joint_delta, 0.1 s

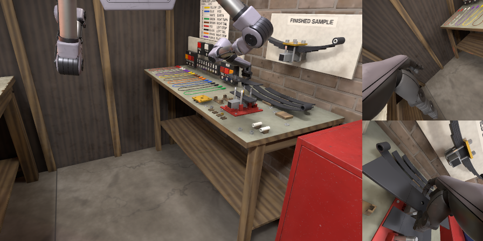R joints -37 40 112 -4 -96 102, 169 -554 998, -28 -9 -95, 4 -100 8, 23, tips 15 20 109, 23 73 109, 5 45 63, -12 43 55, -28 40 51. L joints 1 9 129 8 -93 6, 439 298 1143, 0 0 -100, -100 0 0, 96, tips 15 12 123, 26 -105 124, 5 -106 125, -16 -106 122, -40 -102 103. Torso joints 758. Base. Camera -990 87 1353, 88 -22 -41, -25 -97 -1

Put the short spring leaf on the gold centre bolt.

R432499546487501544485t503521493i498481491m500500500r500499501l500500500 L500498499498500498500
